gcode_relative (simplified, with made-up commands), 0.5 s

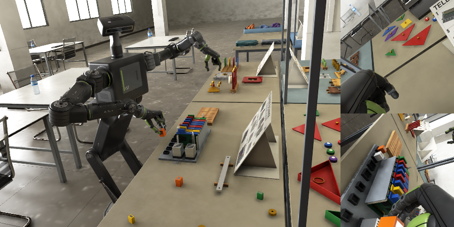R 356 -120 162, 45 15 -88, -11 99 11, 18, tips 15 28 124, 24 61 126, 6 62 125, -10 43 55, -22 42 51. L 379 449 336, 0 -1 -100, -94 -34 0, 35, tips 15 -12 124, 15 -81 126, 6 -43 74, -10 -41 66, -22 -39 59. Base. Camera 1171 -1151 756, -55 75 -36, 83 55 -10

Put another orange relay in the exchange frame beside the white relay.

T1 G91 G1 X-30.9 Y109.8 Z-25.7 A1.8 B-1.4 C4.5 S3.8
T2 G91 G1 X0.5 Y0.7 Z-0.4 A0.0 B0.0 C0.0 S34.8
